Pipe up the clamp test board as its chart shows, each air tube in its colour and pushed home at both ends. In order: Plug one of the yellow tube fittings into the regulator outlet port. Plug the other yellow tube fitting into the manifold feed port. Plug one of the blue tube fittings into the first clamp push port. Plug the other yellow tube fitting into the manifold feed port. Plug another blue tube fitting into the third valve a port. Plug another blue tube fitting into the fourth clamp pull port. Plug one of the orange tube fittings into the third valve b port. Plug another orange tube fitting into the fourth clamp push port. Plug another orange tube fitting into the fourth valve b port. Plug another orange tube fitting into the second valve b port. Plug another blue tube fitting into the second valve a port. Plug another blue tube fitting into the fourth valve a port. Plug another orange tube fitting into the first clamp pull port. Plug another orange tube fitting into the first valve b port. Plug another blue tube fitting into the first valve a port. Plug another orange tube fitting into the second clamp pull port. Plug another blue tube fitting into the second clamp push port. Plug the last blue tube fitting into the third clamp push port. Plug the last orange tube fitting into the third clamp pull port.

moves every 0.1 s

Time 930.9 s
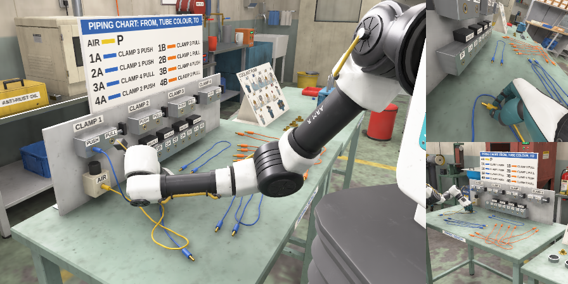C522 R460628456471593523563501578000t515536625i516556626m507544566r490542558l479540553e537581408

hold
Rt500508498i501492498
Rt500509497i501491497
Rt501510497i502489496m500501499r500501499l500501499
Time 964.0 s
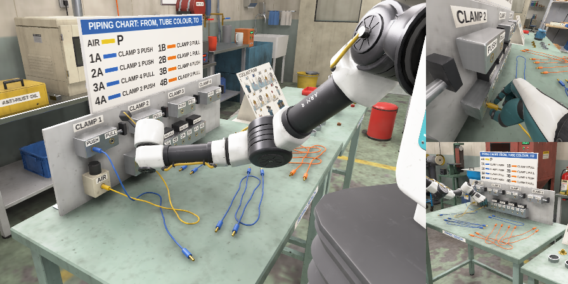C522 R450617485455586525551501586002t515535624i515561626m507543574r490540566l479539559e534571421

Rt500499500i501494500
Rt501506497i501493497
Rt502518493i503482492m500500497r500501498l500500498
Rt503530487i505473487r500500497
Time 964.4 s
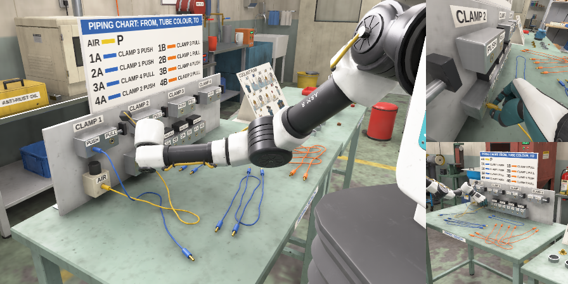C522 R450617485456586525551501586000t515536624i516558625m507543573r490540565l479539559e534571421

Rt504531486i506471486m500500497l501500497
Rm500500497r500500497
Rm500500497r500500497l501500497
Rt503529486i506471485m500500497
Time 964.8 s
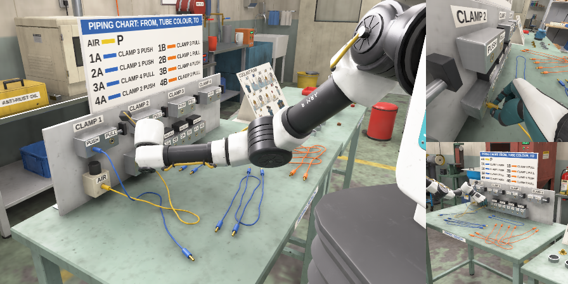C522 R450617485455586525551501586000t516537624i516558625m507544569r490540562l480539556e534571421

Rm500500497r500500497l500500498
Rm500500497l500500498
hold
Rm500500497r500501498l500501498
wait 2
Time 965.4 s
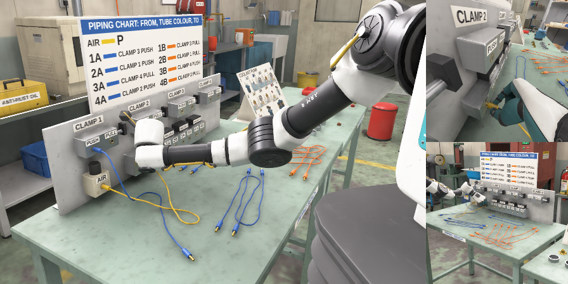C522 R450617485455586525551501586000t515538624i516558625m507544564r490541558l479540552e534571421

R500498500m500501498r500501499l500501499
R498498500
R497498500
R496497501r499501499l500501499
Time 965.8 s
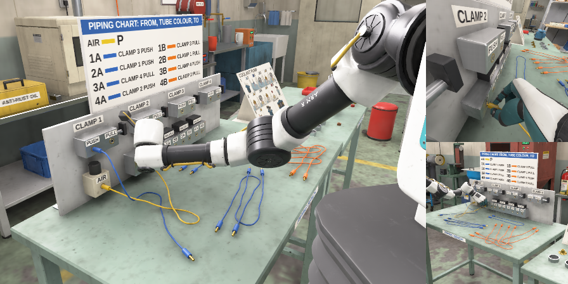C522 R450617485456586525551501586000t514538624i516558625m507545562r490541557l479541551e533571421

R495497501
R494497501
R493497501
R492497502
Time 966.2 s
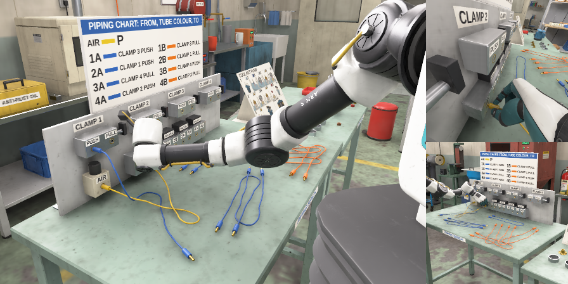C522 R449617486456586525551501586000t512538624i516558625m507545562r490542556l478542551e531570420

R491498502t508528487r500501500
hold
R493499500t512529486i506472486
hold
hold
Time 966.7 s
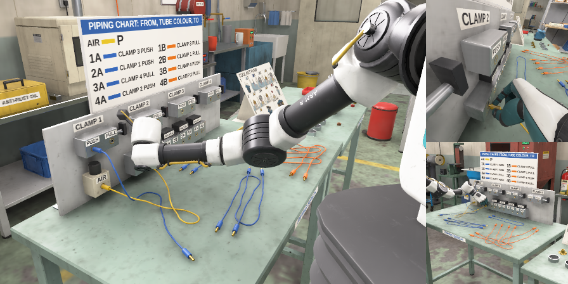C522 R448616486456586526551500586000t510538623i516557625m507545562r490543556l478542551e530570420

R496499499
R498500498
R500500498t512528486
R502500497
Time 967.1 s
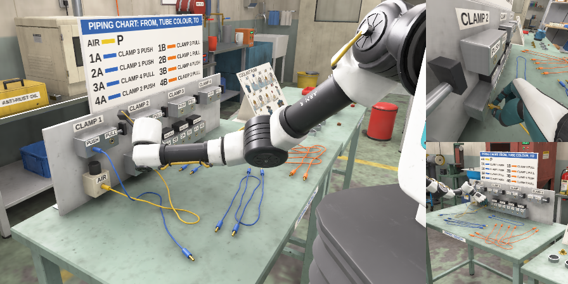C522 R449616486456586526551501586000t512538623i516557625m507545562r490543556l478542551e531570420

hold
hold
hold
Rt504515495i502486495
Rt499500500i500499500
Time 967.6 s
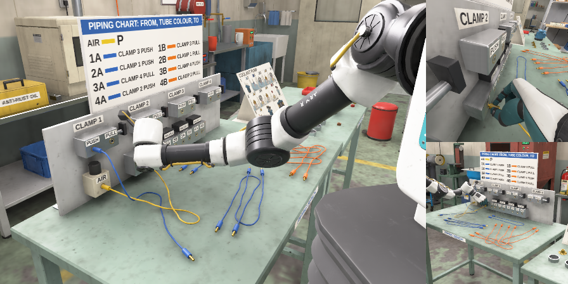C522 R449617485455586526551501586000t515538623i516558625m507545562r490543556l478542551e533570421

Rt500498500i500502500
Rt500496500i500504500
Rt500493500i499505499m500500502r500499502l500499501
Rt500492500i499506499m500497504r500499504l501497503
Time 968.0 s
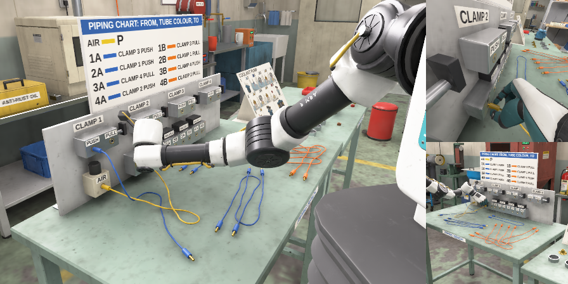C522 R449617485456586525551501586006t514533624i515563625m507545563r490542557l478541551e532570421

Rt500495501i499503500m499500506l500499504
Rt501498501m500498506r500499506l500499503
Ri500499501m499500507r500499505l500499506
Rm500500505r500499505
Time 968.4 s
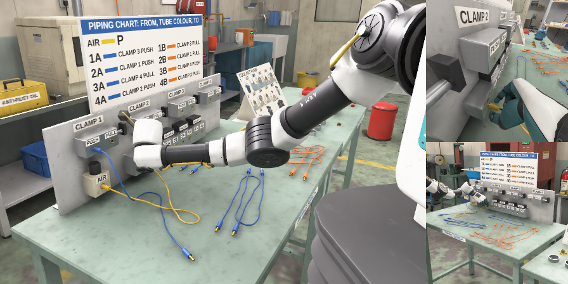C522 R449617485455586525551501586010t515529625i515565626m506542571r490541564l478539557e532570421

R503498498500502500500m500501504r500500502
R506498496500505500500r500500502
R508498493500507500500
R509499493500508500500
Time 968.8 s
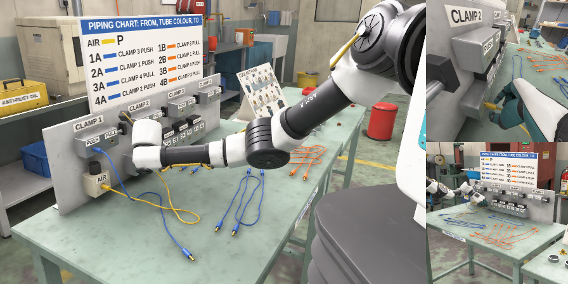C522 R451617484457586528557501582010t515529625i515564626m507543574r490541566l478539559e533571420

R508499494500507500500
R507499495500505500500
R505498497501503500500
hold
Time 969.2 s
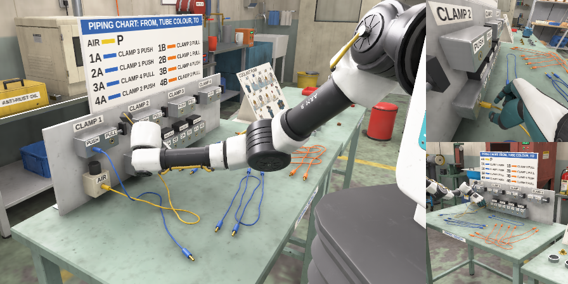C522 R453617483459586532562500578010t515529625i515564626m507543574r490541566l478539559e533572419

R501498499500501500500
R501498499
hold
Rt500506500i501494500
hold
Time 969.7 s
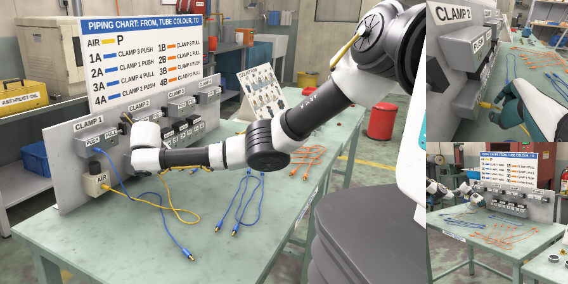C522 R453617483460586532562501578008t515530625i515563626m507543574r490541566l478539559e532572419

Rt500506500i501493500
Rt500506500i501493500
Rt500505500i501494500
Rt500505499i501494499
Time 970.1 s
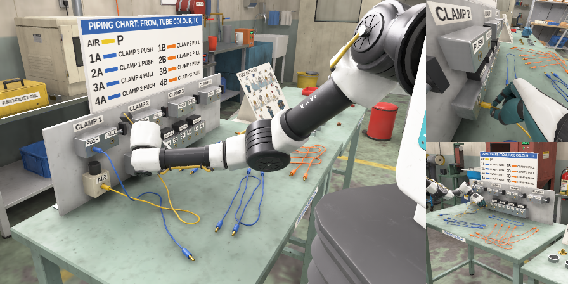C522 R453617483460586532562501578000t515538625i517555626m507543574r490541566l478539559e533572419

Rt500506499i501493498
Rt500507499
Rt500506500i500498500
Rt500508497i501491497r500500499
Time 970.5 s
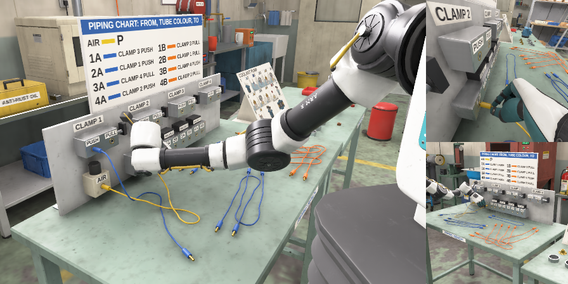C522 R453617483460586532562501578000t515540625i517555626m507543574r490541566l478539559e533572419

Rt501518493i503479492m500500497r500500497l501501498
Rt503528486i506469485
Rt503530485i506468484m500500497r500500497l501501497
Rm500500497r500500497
